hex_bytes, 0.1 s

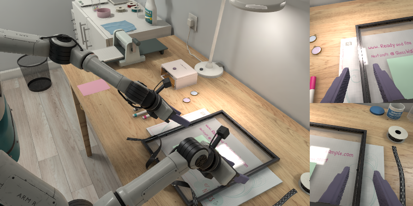R 253 696 561, 63 70 34, 48 0 -88, 53. L 102 696 818, 62 71 34, 48 0 -88, 53. Camera 756, 0 61 80, 100 0 0

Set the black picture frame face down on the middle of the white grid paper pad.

85280070F8008008005E88428057048008008005F7
